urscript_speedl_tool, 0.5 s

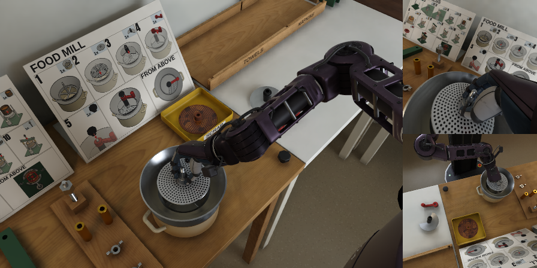R -42 649 379, -27 93 -25, -70 -1 72, 13, tips 13 26 104, 20 51 105, 5 53 105, -9 36 47, -18 35 43. Base. Camera 804, 0 79 61, 100 0 0

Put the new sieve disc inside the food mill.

speedl(in_tool([-0.016, 0.000, 0.042, 0.00, 0.00, 0.00]), a=5)
rq_move(254)
set_thumb([0.000, 0.000, 0.000])
set_index([0.000, 0.000, 0.000])
set_middle([0.000, 0.000, 0.000])
set_ring([0.000, 0.000, 0.000])
set_little([0.000, 0.000, 0.000])
set_base([0.000, 0.000, 0.000])
